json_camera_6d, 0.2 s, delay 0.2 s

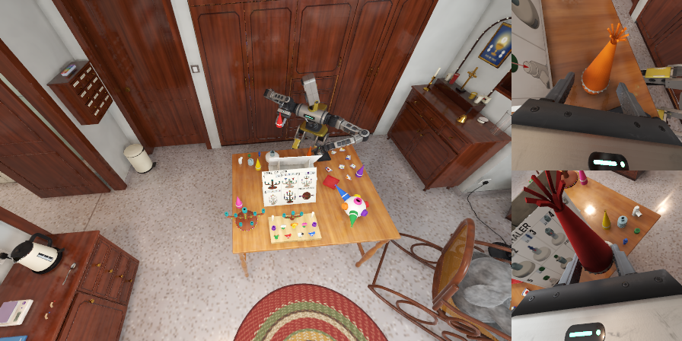R 205 -402 1842, -37 91 18, -82 -41 39, 52. L 526 -155 2018, -64 26 72, 36 -73 59, 78. Base. Camera 1517, -4 -64 -77
{"right": {"position": [0.205, -0.402, 1.842], "rotation": [-0.433, 0.002, -0.901, -0.821, -0.413, 0.394], "gripper": 0.052}, "left": {"position": [0.526, -0.155, 2.018], "rotation": [-0.677, -0.636, -0.372, 0.360, -0.726, 0.586], "gripper": 0.078}, "base": [0.000, 0.000, 0.000]}

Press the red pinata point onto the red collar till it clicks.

{"right": {"position": [0.205, -0.402, 1.842], "rotation": [-0.433, 0.002, -0.902, -0.822, -0.413, 0.394], "gripper": 0.042}, "left": {"position": [0.509, -0.142, 2.040], "rotation": [-0.677, -0.636, -0.372, 0.359, -0.726, 0.587], "gripper": 0.078}, "base": [0.000, 0.000, 0.000]}
